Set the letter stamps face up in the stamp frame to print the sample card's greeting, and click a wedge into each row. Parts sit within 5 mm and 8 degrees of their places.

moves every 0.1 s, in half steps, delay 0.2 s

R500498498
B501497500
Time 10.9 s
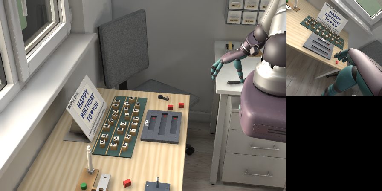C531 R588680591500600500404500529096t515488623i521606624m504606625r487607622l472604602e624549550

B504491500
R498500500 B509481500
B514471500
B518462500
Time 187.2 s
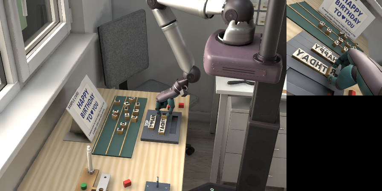C531 R524735605500600500401500515011t515528624i515564625m507545563r490542556l478541551e515608629

hold
R500502500
R500506500
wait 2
R500504500
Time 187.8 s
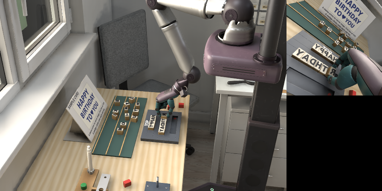C531 R524736605500600500401500515011t515528624i515564625m507545563r490542556l478541551e515609629

R502504500
R502506498
R502508498
R501510496
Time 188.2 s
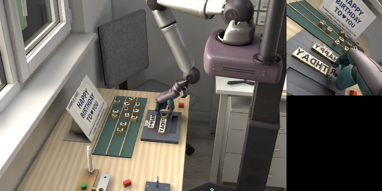C531 R524736605500600500401500515011t515528624i515564625m507545563r490542556l478541551e515610629

R501510494
R501508494
R501506496
hold
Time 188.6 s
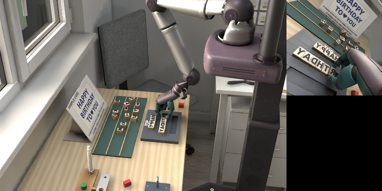C531 R524738605500600500401500515011t515528624i515564625m507545563r490542556l478541551e515611629

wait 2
Rt500508498i501493498
Rt500501500i500500501
Rt500498500i500502500
Rt500496500i500504500
Rt500496500i500504500
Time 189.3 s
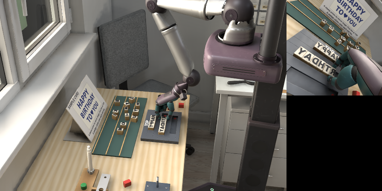C531 R524738604500600500401500515013t515527624i515564626m507545563r490542556l478541551e515612629

Ri500504500
hold
Ri500504500
hold
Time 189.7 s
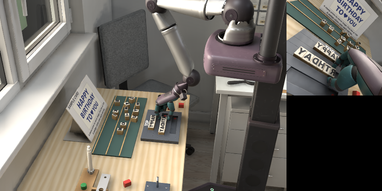C531 R523739604500600500401500515018t515523624i515567625m507545563r490542556l478541551e515612629

hold
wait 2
R502492498
R502484498t501499499
R502470498t501500499m500499502r500499502l500500502
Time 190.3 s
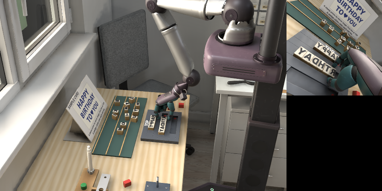C531 R523738604500600500401500515020t515523624i515570625m507545563r490542556l478541551e515612629

R500458500t501501500m500499506r500499504l500499504
R486452502t500501500r500497504l500499503
R467452502500504500500m500500506r500499506l501499505
R440466506500512500500m499500506l501499504
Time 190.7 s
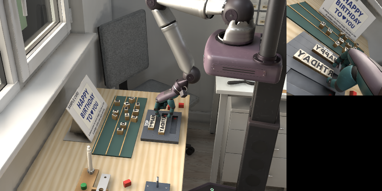C531 R522732604500600500401500515019t515523624i515570625m507543569r490540560l478540555e515606629

R419480508500522500500i500499500l501499504e493450485
R401492509500530500500m500500502r500500502l500500502
R391496510500536500500i500499500m500500501r500500502
R386498511500538500500l500500501
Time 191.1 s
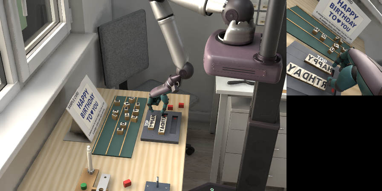C531 R512729605500600500403500524018t515524624i515570625m506543573r490540564l479539559e513598626

R386496513500538500500
R386496513500538500500
R385498510500536500500
R387498509502536500500
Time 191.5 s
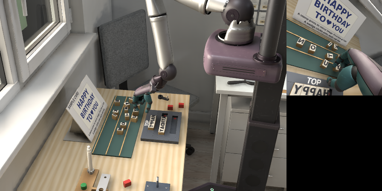C531 R494729607500600500410500543018t515524624i515570625m506543574r490540566l479539560e510593620

R391500506502534500500
R404498506500530502500
R416498506500522502500e483502458
R434506505500514502500e487514471
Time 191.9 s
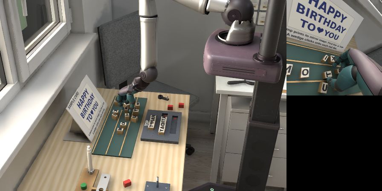C531 R477729609500600500419500559018t515524624i515570625m506543574r490540566l479539560e506591610

R451516504e489522480
R471524501e492528488
R487524502e495526495
R498516502e498516500
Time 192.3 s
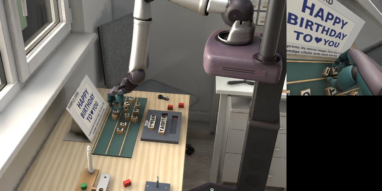C531 R467731609500600500423500564018t515524624i515570625m506543574r490540566l479539560e504594607

Re500510502
hold
hold
hold
